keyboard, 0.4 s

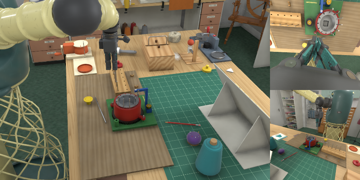R -104 643 1084, 0 100 1, -2 1 -100, 2. Base. Camera 919, 0 58 81, 100 0 0

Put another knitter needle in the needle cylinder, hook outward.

> d4 f16 s54 q12 x2
